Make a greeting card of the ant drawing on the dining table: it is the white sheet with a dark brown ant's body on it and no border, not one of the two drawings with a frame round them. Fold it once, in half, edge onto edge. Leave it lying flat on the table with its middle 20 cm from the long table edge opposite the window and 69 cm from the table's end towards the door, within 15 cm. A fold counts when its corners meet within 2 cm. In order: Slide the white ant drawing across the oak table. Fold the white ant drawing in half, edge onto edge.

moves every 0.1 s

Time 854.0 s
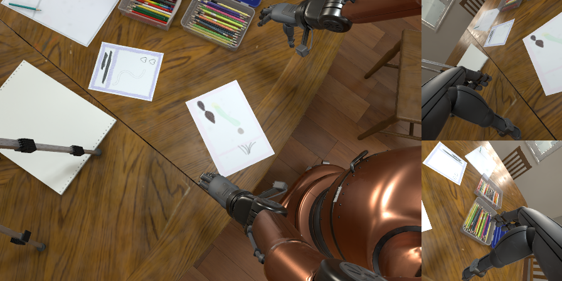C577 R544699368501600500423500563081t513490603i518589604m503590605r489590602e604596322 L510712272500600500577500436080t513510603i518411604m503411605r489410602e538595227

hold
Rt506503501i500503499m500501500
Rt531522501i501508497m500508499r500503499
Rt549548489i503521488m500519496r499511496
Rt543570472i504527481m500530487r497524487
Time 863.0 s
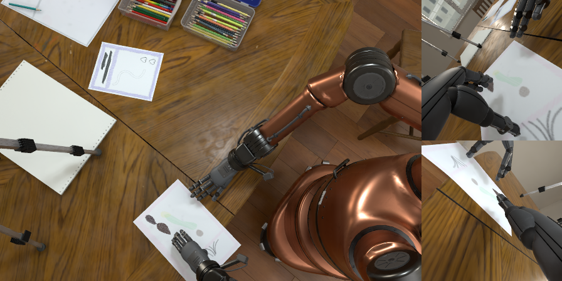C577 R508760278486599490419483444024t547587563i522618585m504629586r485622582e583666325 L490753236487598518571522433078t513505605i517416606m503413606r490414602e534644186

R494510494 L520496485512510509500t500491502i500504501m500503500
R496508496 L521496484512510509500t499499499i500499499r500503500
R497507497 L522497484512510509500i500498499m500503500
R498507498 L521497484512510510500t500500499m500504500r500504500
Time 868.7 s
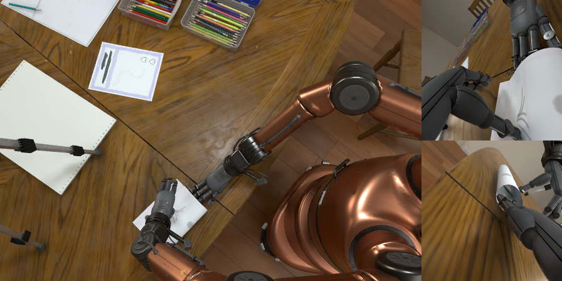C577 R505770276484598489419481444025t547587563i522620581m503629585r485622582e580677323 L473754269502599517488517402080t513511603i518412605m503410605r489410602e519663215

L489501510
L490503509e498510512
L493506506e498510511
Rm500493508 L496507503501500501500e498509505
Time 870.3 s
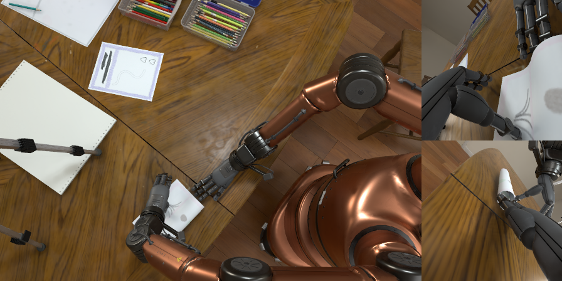C577 R511768281485598489419481444022t547587563i522620581m503623592r485622582e582671324 L469758273502599517488517402080t513511603i518412605m503410605r489410602e518670221

R521490513498500503500m500507493
R510480498497501504500
R496474481496502505500
R482482466497503505500
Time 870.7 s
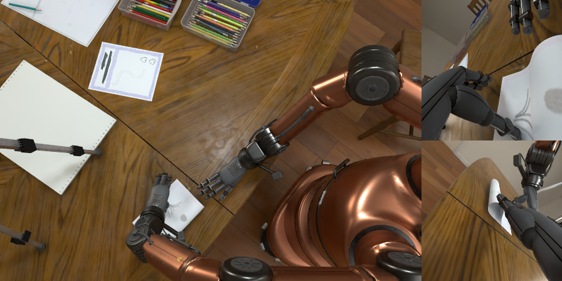C577 R512759277478596485420473447025t547587563i522620581m503629586r485622582e583662323 L469758273502599517488517402080t513511603i518412605m503410605r489410602e518670221

R473495458498504503500
R469502455498505503500
R468503457498505503500
R469503461499504502500
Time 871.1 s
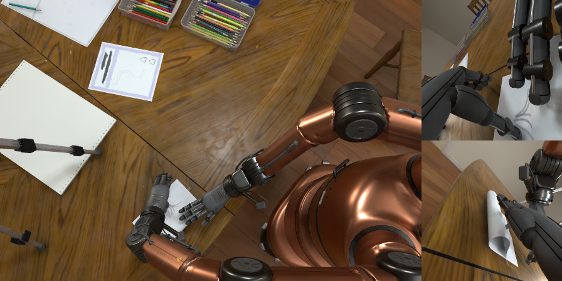C577 R499760258473595484417468453025t547587563i522620581m503629586r485622582e576665305 L469758273502599517488517402080t513511603i518412605m503410605r489410602e518670221

R470504464
R471504467
R472506470500500501500
R480510477
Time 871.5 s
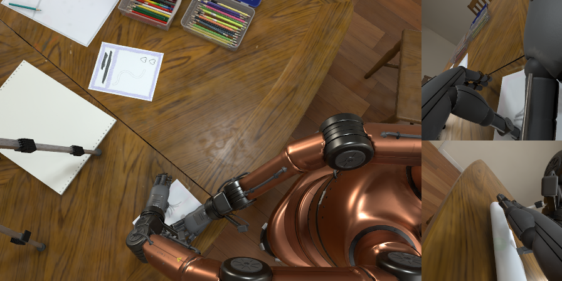C577 R487762244472595484417468454025t547587563i522620581m503629586r485622582e572676292 L469758273502599517488517402080t513511603i518412605m503410605r489410602e518670221

R490514483
R498517489
R503520492
R506520493
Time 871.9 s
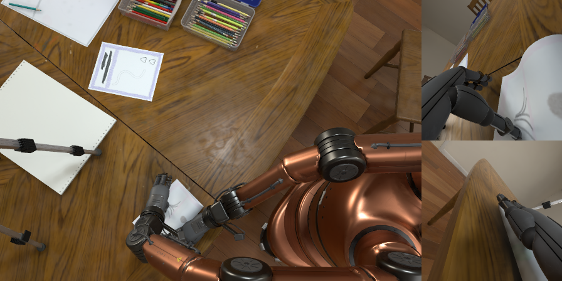C577 R486770240472595484417468454025t547587563i522620581m503629586r485622582e572685287 L469758273502599517488517402080t513511603i518412605m503410605r489410602e518670221

R507518492
R506516494
R505515497
R504511498i500499501m503497504
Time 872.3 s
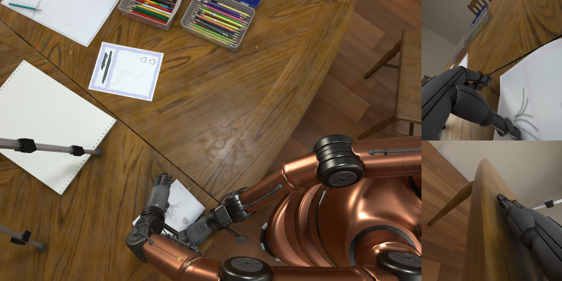C577 R488775238469594484418465455028t547587563i522622579m501633580r484625579e572689284 L469758273502599517488517402080t512511603i518412605m503410605r489410602e518670221

R503506498i500499501r501497503 Lt500497501
R502494499m504494507
R504482503m504494508r501496505
R512478515i500499502m504495506
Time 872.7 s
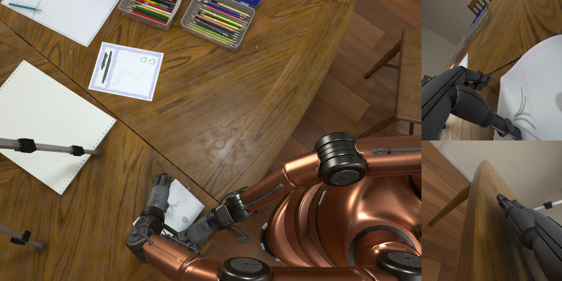C577 R489770239471594484417467454024t547587563i522621580m505628587r485621582e572684284 L469758272502599517488517402080t513510603i518412605m503410605r489410602e518670221

R522482527m501498502r500500501
R528494531m499501498r500501499e503469521
R527504528e503482518 Lt500498500
R519513517r500502498
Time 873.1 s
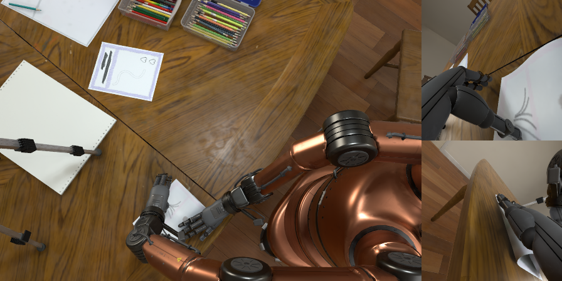C577 R500769251471595485417467454024t547587563i522620582m504628586r485621583e573672292 L469758273502599517488517402080t513511603i518412605m503410605r489410602e518670221

R510519505m499501499r500501498
R504519499
R502516499
R502511500r500499501 Lt500497501
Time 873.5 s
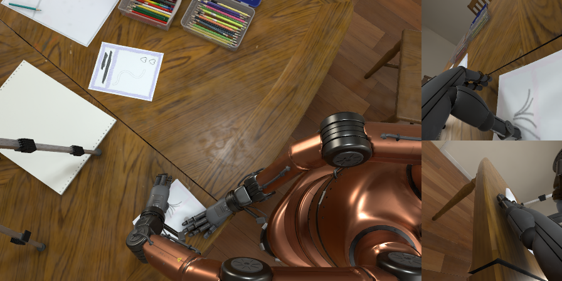C577 R502775251470594484418466455028t547587563i522622579m503632581r485624578e572676293 L469758272502599517488517402080t513510603i518412605m503410605r489410602e518670221

R502505500m500496505 Lt500498501
R501493501m500495507r500496505
R503481504i501497503m500494507r500496505
R512477515m500496505
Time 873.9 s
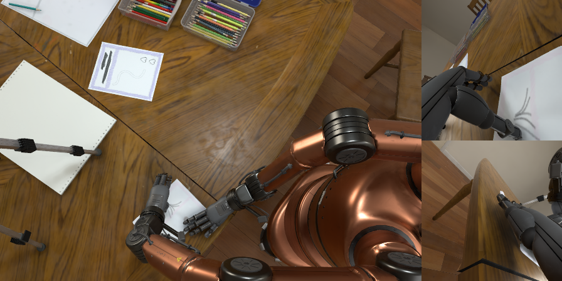C577 R503770253471594484417467454024t547587563i522620582m503627587r485621583e573673294 L469758273502599517488517402080t513510603i518412605m503410605r489410602e518670221

R522482527m501500500r500500501
R527494532i500501499m500502498r500501499
R527505529
R520514516r500501498
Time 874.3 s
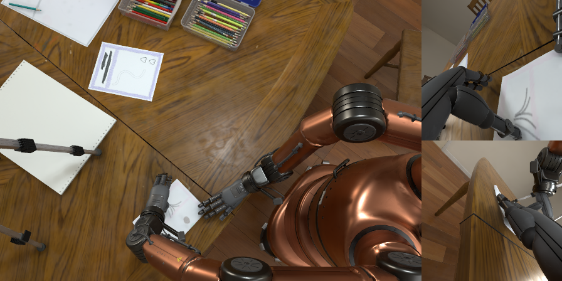C577 R515769265471595484417467454025t547587563i523621581m504629586r485620584e576665304 L469758273502599517488517402080t513510603i518412605m503410605r489410602e518670221

R510518505r500502497
R504519500r500502497
R502515499 Lt499498500
R502511499
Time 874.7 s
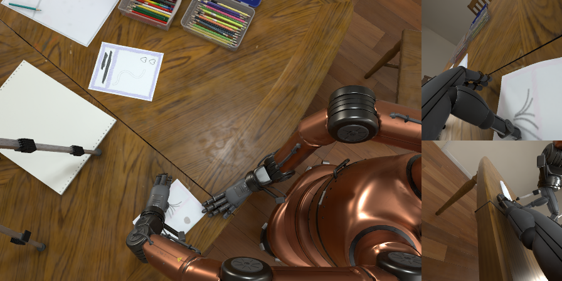C577 R516774266470594484418466455027t547587563i523622580m503632582r485623581e575670305 L469758273502599517488517402080t512510603i518412605m503410605r489410602e518670221

Ri500499501m501497503
Rm501496505r500499500
Rm501495506 Lt500497501
Rm501494507r500499501
Rm501493507r500499500 Lt500497501
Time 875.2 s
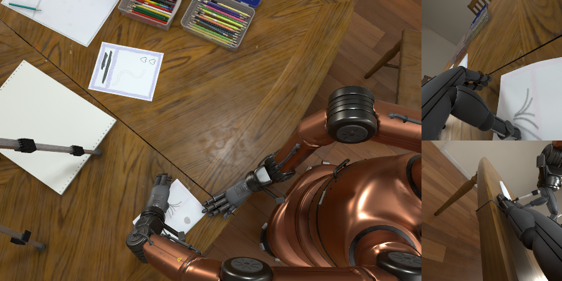C577 R516775266469594484418465455027t547587563i523622579m503632582r485623580e575671305 L469758273502599517488517402080t512510603i518412605m503410605r489410602e518670221

Ri500498503m501493508r500498501 Lt500496501
Rm501492509r500499500
Rr500498501 Lt500495501
Ri500497504m501491510r500498501 Lt501495501
Rm502490511r500499499 Lt501496501
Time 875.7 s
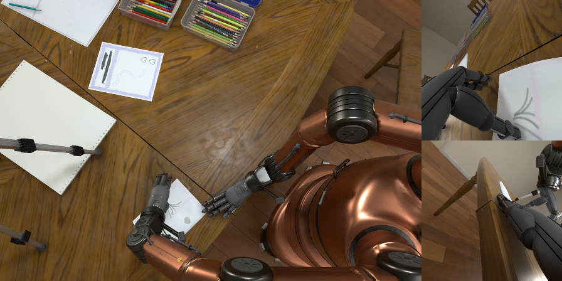C577 R516775265469593484418465455027t547587563i523622580m503631582r485623581e575671305 L469758272502599517488517402080t513509603i518412605m503410605r489410602e518670221

Rr500499499 Lt501497500
Ri500498502m502490511r500500498
Ri500498503m502489512r500500497
Ri500498502r500501496 Lt500498500
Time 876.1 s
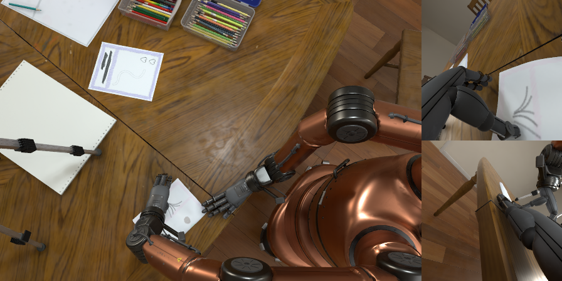C577 R516775265468593483418464455027t547587563i523622580m503631583r485623580e575671305 L469758272502599517488517402080t513508603i518412605m503410605r489410602e518670221

Ri500497503m502488512r500501495
Ri500498503m502487513r500499500
Ri500496504m502486513r500502500
Rm502486514r500498505 Lt501497501
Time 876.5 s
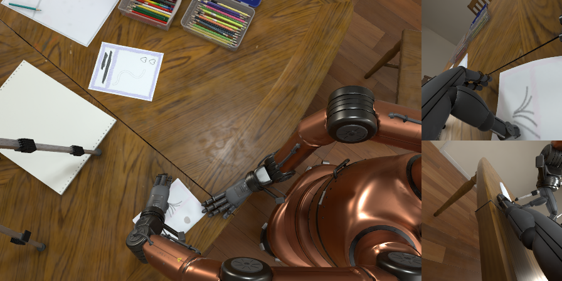C577 R516774265468593483418464455026t547587563i523621581m503631583r485625577e575671305 L469758272502599517488517402080t513508603i518412605m503410605r489410602e518670221

hold
Rm502486514 Lt501497501
Ri499497504m502485514
Ri499496504m502485514 Lt501498501
Ri499497504m502484515
R503507500r500499501 Lt501498500
hold
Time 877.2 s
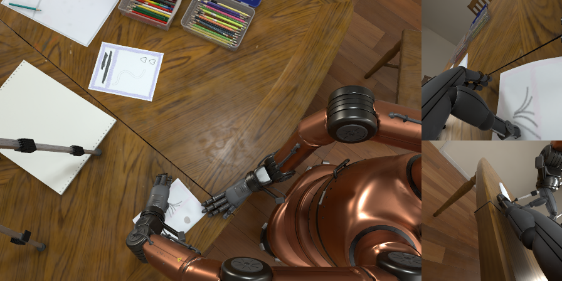C577 R516774265468593483418464455025t547587563i522620582m504630584r485622581e575671305 L469758273502599517488517402080t513508603i518412605m503410605r489410602e518670221

Ri500498502m502484515
hold
Rm502483515
Ri499497503
Rr500499501
R504502501m502483515r500500501
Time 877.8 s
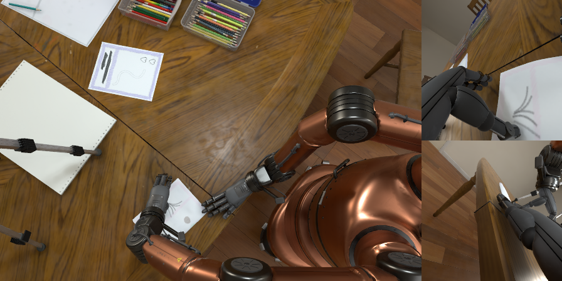C577 R516774265468593483418464455025t547587563i522620582m503630585r485621582e575671305 L469758272502599517488517402080t513508603i518412605m503410605r489410602e518670221

R507493504i500498502m502483515
R510483508 L499496499
R513475511i500502498r500500499e508470506 L498485497
R518471515e512466510 L498473494t499501501
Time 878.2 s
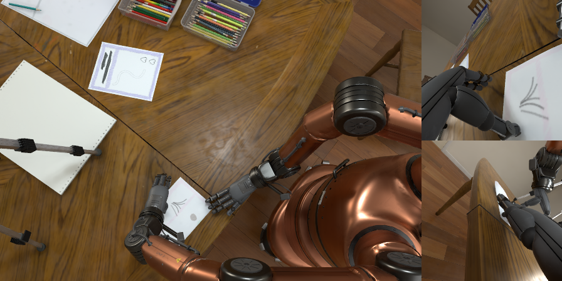C577 R520767269471594484417467455017t547587563i522618584m505614598r485622582e577662307 L469756272502599517488517402080t514507603i518412605m503410605r489410602e518668221

R525469519i500502498m499507495r500500499e516465516 L501465488t499503501
R528472523m498511491e518468518 L504463482t499503500
R527474522m498511491r500499500 L507462478t499502500
R523479518m499508493 L507467479
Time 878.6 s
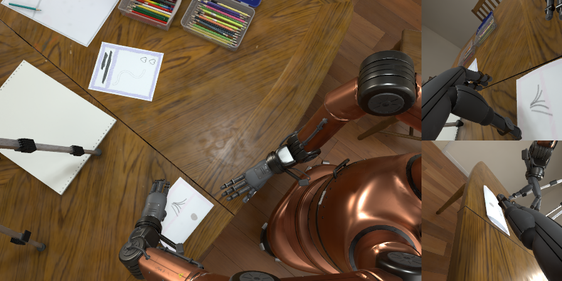C577 R531755278471595485417467455022t547587563i522620582m504623592r485619585e585648315 L470740265502598517488517402080t513510603i518412605m503410605r489410602e522655215

R516484513m500506494r500503496 L506475484
R509491508 L504485490
R504497503m500502497
Rm500501498 L500499499
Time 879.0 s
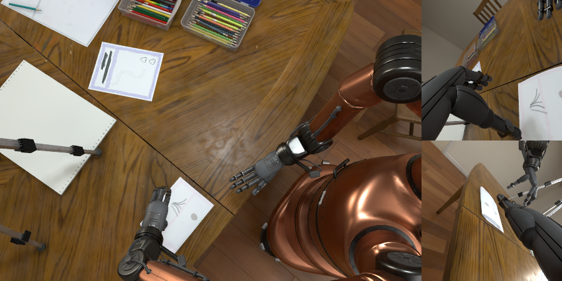C577 R535750281472595484417468454024t547587563i522620582m504627588r486619585e589643318 L472733260502598517488518402080t513510603i518412605m503410605r489410602e524648213

R500500500m500502497
hold
Rr500499500
Rr500502497
hold
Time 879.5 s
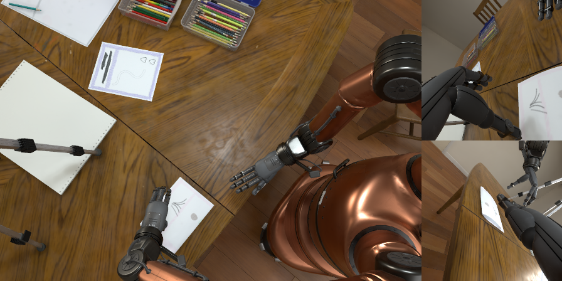C577 R535750281472595484417468454024t547587563i522620582m504627589r486618586e589643318 L472733260502598517488517402080t513510603i518412605m503410605r489410602e524648213

hold
hold
hold
hold
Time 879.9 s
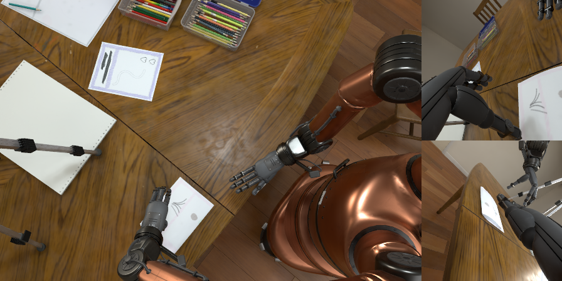C577 R535750281472595484417468454024t547587563i522620582m504627589r486619585e589643318 L472733260502598517488517402080t513510603i518412605m503410605r489410602e524648213

hold
hold
hold
hold
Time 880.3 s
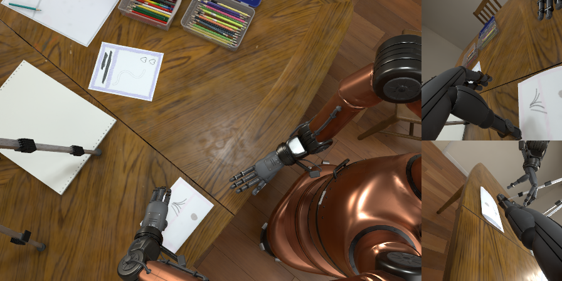C577 R535750281472595484417468454024t547587563i522620582m504627589r486619585e589643318 L472733260502598517488517402080t513510603i518412605m503410605r489410602e524648213

done
